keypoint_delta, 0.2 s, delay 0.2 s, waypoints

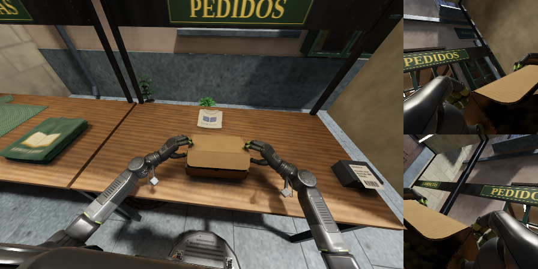R 206 499 367, -68 51 53, -30 -85 44, 39, tips 15 19 124, 21 74 125, 4 74 125, -12 68 122, -28 70 110. L -59 500 391, 76 52 40, -38 84 -38, 39, tips 15 -20 125, 21 -74 125, 4 -74 125, -12 -75 121, -27 -77 109. Base. Camera 1463, 0 72 70, 100 0 0

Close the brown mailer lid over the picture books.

R514474489511506500513518504t501502500i500500500m500499500r500506500l500506500 L501492505491507497497517491t501499500i500501500m500500500r500501500l500500500 B501500500
